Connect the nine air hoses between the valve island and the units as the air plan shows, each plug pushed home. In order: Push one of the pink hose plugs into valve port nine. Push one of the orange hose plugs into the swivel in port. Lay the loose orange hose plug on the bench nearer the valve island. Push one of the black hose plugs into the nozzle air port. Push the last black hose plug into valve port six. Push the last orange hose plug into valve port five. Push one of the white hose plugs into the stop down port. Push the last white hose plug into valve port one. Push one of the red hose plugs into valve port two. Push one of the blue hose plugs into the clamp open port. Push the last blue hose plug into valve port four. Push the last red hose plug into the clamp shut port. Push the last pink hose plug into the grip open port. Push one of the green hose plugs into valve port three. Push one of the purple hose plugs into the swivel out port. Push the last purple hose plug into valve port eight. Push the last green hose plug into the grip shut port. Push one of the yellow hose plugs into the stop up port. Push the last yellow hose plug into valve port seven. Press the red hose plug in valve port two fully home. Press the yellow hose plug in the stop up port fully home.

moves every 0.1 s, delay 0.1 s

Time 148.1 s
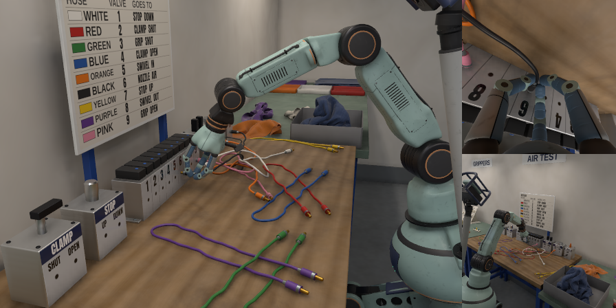C518 R474604524460591513471500404008t500485648i508504647m492508647e581518521

Rm520486486
R499500500t500515492i484492489m516488488
R494500502t500514493i486493491m513490491
R488500503t500511495i488494493m510491493
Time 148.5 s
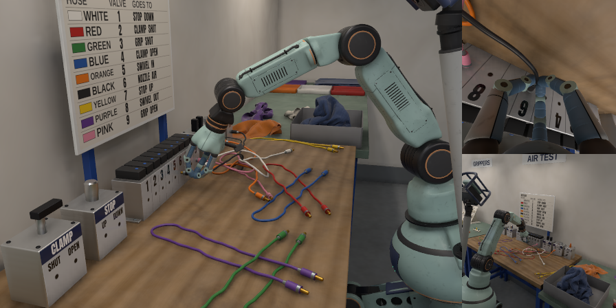C518 R474604524460591513471500404002t500486647i506502645m496506646e580518521

R485500504t500512494m510490492
R482500505m509491493
R481500505t500512494
R480500505m509490493
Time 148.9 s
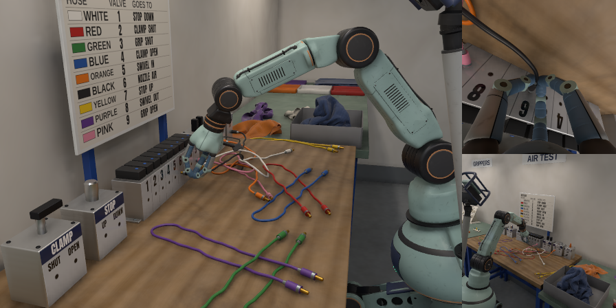C518 R473604524462591513470501405004t500485647i507501645m498507645e578520521

Rt500517492i484494490m507488493
R490502503500499502500i478494489
R496502501t500519491i476494488m504489495
R501502499m504489494
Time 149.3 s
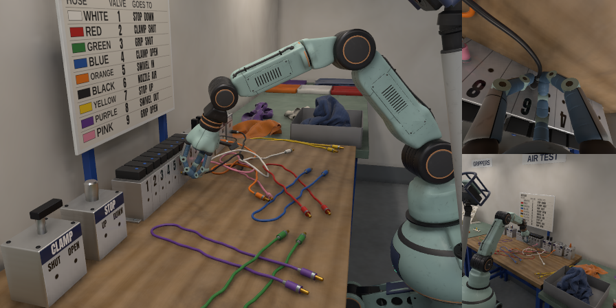C518 R471604525461591512470500405009t500483648i512499646m505506641e578520521

R501502499
Ri479494489m505489494
Rt500517492i480495490m504489495
Ri481495490m503490495
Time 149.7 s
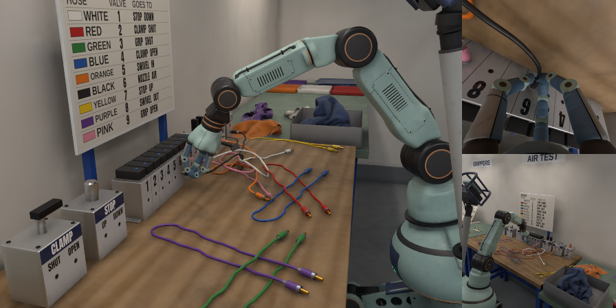C518 R472604524460591512471500404007t500483648i511500647m504506642e579519521

Rt500499498i499506500m487499505
Rt500490496i500508500m483498506
Rt500490497i500512500m475496508
Rt500489496i500506500m474497507
Rt500484500i501500500m475495504
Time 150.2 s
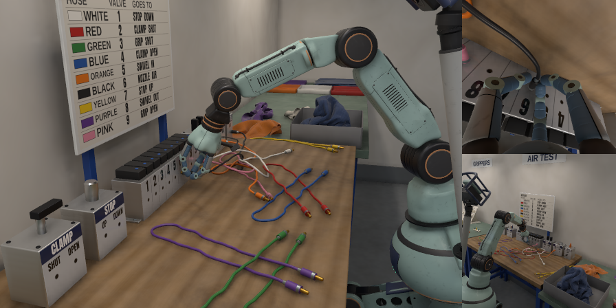C518 R472604524460591512471500404019t500474645i510509646m488506648e579519521

Rt500489502i500496500m486494501
R499501502t500494503i500496500m496494499
Rt500500502
hold
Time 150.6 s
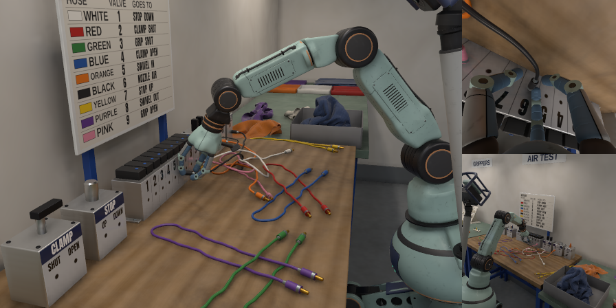C518 R472604524459591512471500404031t500462647i510506647m480505650e579519521

hold
hold
hold
hold
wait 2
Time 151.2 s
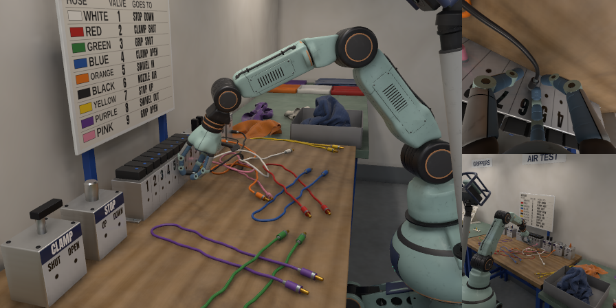C518 R472604524459591512471500404030t500463647i510506646m480505649e579519521

hold
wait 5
R499499502
R501494502
R502486501500500501500
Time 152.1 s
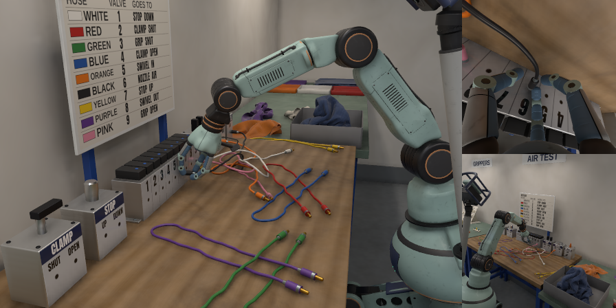C518 R472604524460591512471500404030t500463647i510506646m480505649e579519521

R501477498501500505500
R500473495502499508500m497497500
R499486496502499506500m496497500
R499502498t500501500
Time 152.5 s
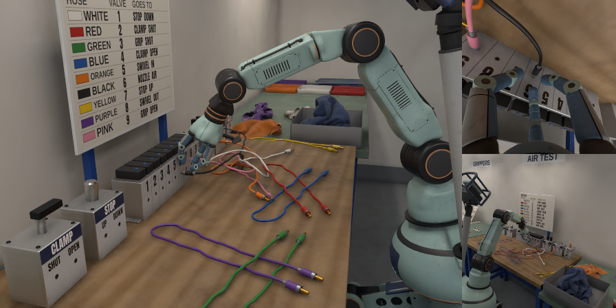C518 R472594523452587513472500404033t500463647i510506646m476499649e585515521

Rt500502500
R500503499500500501500t500502500
Rt500502500m498499500
R500500500m498498500
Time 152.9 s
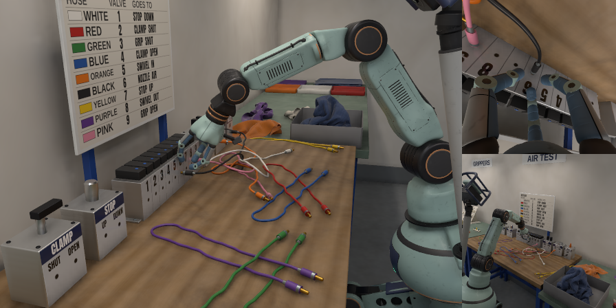C518 R472596522451586514472500404033t500465647i510506646m474497649e584515520

hold
Rm497498500
Rm496497499
Rm496497499
Rm502509500
Rm517509499
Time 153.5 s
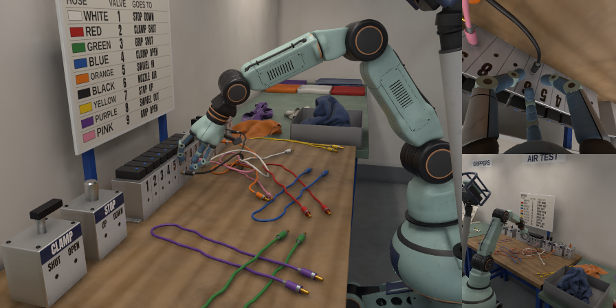C518 R472596522451586514472500404033t500466647i510506646m473494648e584515520

hold
hold
hold
hold
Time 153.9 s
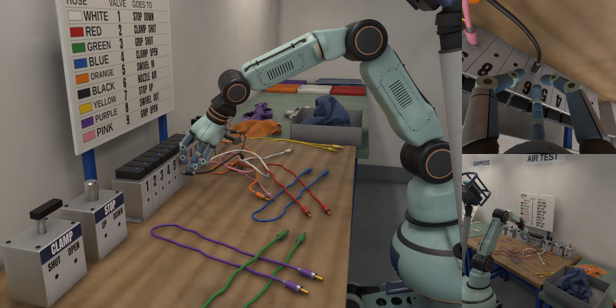C518 R472596522451586514472500404023t500466647i510506646m489503647e584515521

hold
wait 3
R502505500499501497500
R505510500499501494500
R506512499498501493500
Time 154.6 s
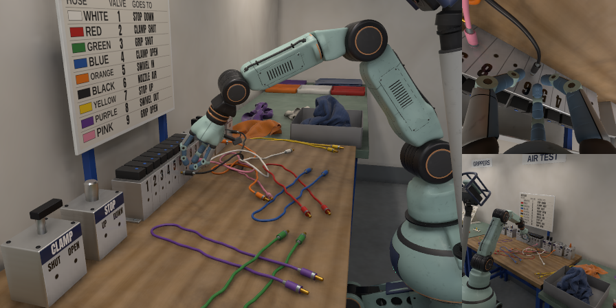C518 R472597522452587514472500404022t500466647i510506646m490503647e584515520

R506511499498501494500
R504511500
R501511500
R500509500
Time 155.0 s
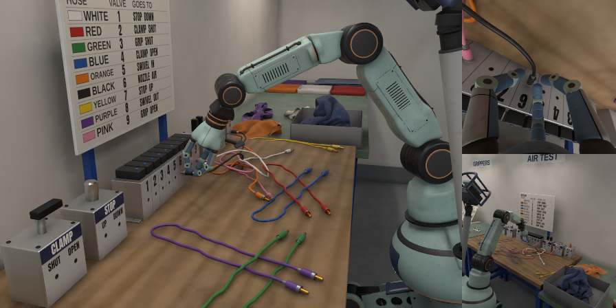C518 R475602522460591512471500404022t500466647i510506646m490503647e581517521

R500506500
R500503500
hold
Rm503502500
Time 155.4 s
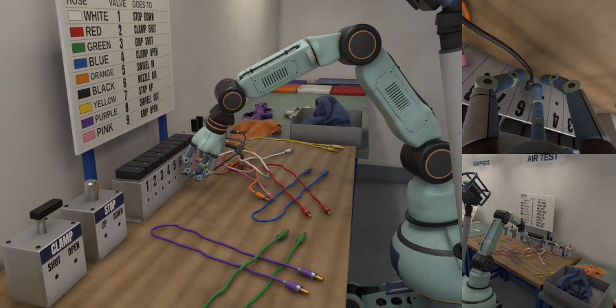C518 R474605522460591512471500404022t500466647i510506646m490503647e581518521

hold
Rt500506500i496497500m506499500
hold
R501500500t500506500i496497500
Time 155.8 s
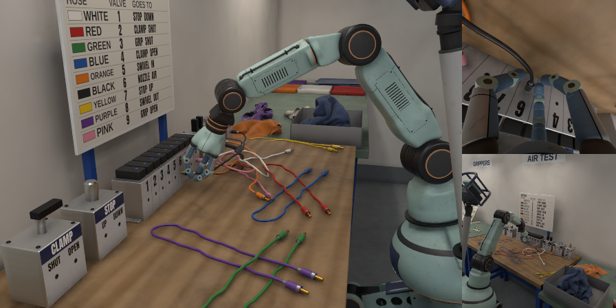C518 R474605522460591512471500404017t500469647i509505647m494504647e581518521

Rt500506500i495498500
R501500502t500506499
Rt500506500
R500500503t500506500
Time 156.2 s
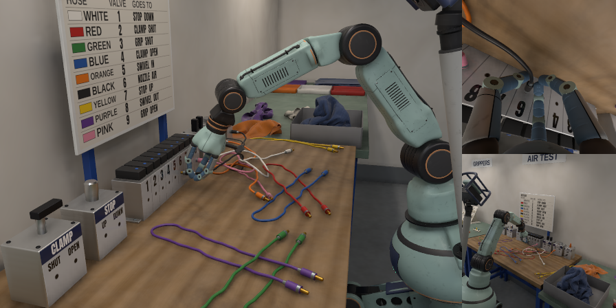C518 R475605522460591512471500404010t500476647i507503648m494503648e581517521

R501500503t500505500i496498498m504498499
R501500503t500506500i493497499m506496499
Rt500506499i493497498
Rt500506500i493497498
